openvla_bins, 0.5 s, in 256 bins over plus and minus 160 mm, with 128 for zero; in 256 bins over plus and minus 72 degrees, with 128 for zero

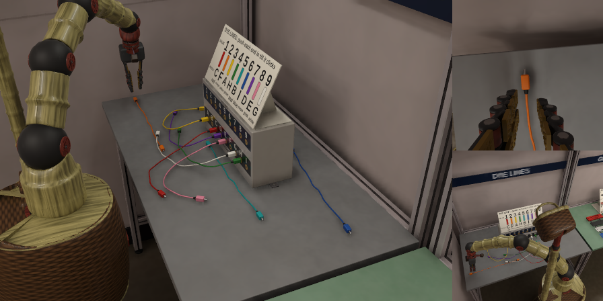R -373 -270 1990, -3 77 64, 94 -19 27, 24. Base. Camera 1737, -3 -85 -52

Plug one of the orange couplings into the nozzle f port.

124 134 138 128 126 127 46 128 128 128
